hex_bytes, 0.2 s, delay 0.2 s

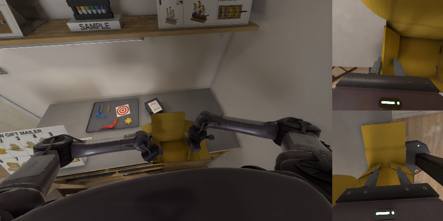R 156 704 225, 1 100 0, 11 0 -99, 53. L -73 729 196, 0 96 27, 99 -3 10, 33. Base. Head -9 54. Camera 1589, 0 81 58, 100 0 0

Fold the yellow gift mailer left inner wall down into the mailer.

7FF7FC801800800800829800800800800800800CBA800800800800800
